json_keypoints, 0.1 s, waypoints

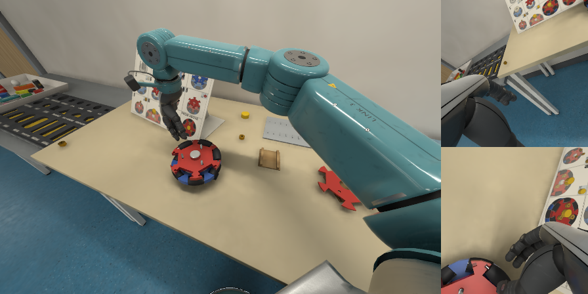R 573 -53 91, -55 -18 -82, 79 21 -57, 30, tips 14 24 125, 24 69 125, 7 70 126. L 314 440 173, 0 0 -100, -99 17 0, 96, tips 15 13 123, 24 -101 126, 6 -106 125. Base. Head -23 44. Camera 203 -31 382, 66 -27 -70, -38 -92 0
{"right": {"points": [638.3, -31.1, 189.1, 552.8, -58.0, 105.5, 592.6, -47.6, 76.5], "thumb": [14.5, 24.0, 124.5], "index": [24.3, 68.8, 125.5], "middle": [6.7, 69.9, 126.1]}, "left": {"points": [313.8, 439.9, 293.0, 256.4, 449.9, 173.2, 370.7, 430.1, 172.9], "thumb": [15.3, 12.7, 122.8], "index": [23.5, -101.4, 125.7], "middle": [6.1, -106.3, 125.2]}, "base": [0.0, 0.0, 0.000], "head": [-0.394, 0.773]}

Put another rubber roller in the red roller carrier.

{"right": {"points": [640.9, -41.2, 200.5, 555.0, -68.4, 117.1, 596.0, -57.6, 87.4], "thumb": [14.6, 23.3, 124.5], "index": [24.3, 69.6, 125.5], "middle": [6.6, 71.4, 126.3]}, "left": {"points": [313.8, 439.7, 293.1, 256.4, 449.7, 173.2, 370.7, 429.9, 173.0], "thumb": [15.3, 12.8, 123.1], "index": [23.8, -104.8, 125.1], "middle": [6.0, -105.9, 125.1]}, "head": [-0.391, 0.773]}
